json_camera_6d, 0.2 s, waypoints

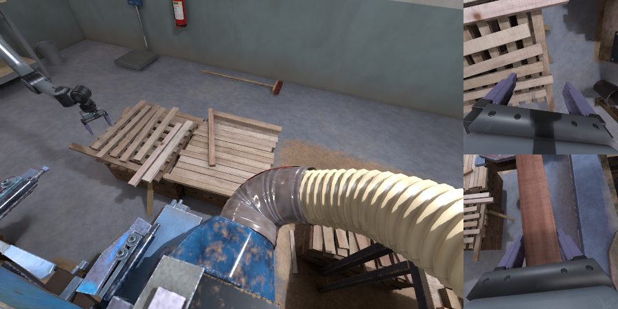R -1218 104 524, 56 62 54, -21 74 -63, 64. L -744 -152 1096, -4 68 74, -64 54 -54, 94. Base. Camera 1531, 5 -64 -77
{"right": {"position": [-1.218, 0.104, 0.524], "rotation": [0.800, -0.244, -0.548, -0.208, 0.745, -0.634], "gripper": 0.064}, "left": {"position": [-0.744, -0.152, 1.096], "rotation": [0.764, 0.497, -0.412, -0.644, 0.544, -0.539], "gripper": 0.094}, "base": [0.000, 0.000, 0.000]}

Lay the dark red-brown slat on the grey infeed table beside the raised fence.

{"right": {"position": [-1.218, 0.104, 0.522], "rotation": [0.800, -0.244, -0.548, -0.207, 0.744, -0.635], "gripper": 0.054}, "left": {"position": [-0.745, -0.152, 1.096], "rotation": [0.764, 0.495, -0.413, -0.644, 0.543, -0.539], "gripper": 0.094}, "base": [-0.008, 0.005, -0.062]}
